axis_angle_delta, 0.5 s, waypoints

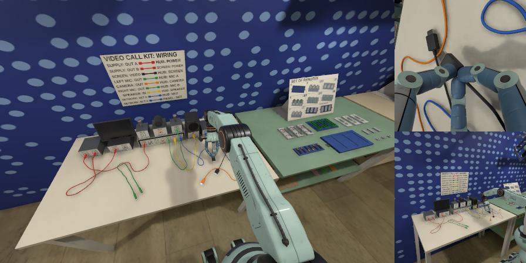R 512 -28 42, -62 9 -78, 77 -11 -62, 3, tips 0 -14 147, 7 1 142, -7 1 142. Base. Head -14 44. Camera 52 190 731, 70 -17 -69, -24 -97 0

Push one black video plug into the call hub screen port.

position: -0.1 0.0 1.3; rotation: 0.14 0.77 -0.62 0.4; gripper: 0.0; thumb: 0.0 0.2 -0.2; index: -1.0 -0.2 -0.5; middle: 1.0 -0.2 -0.5
base: 0.0 0.0 0.0
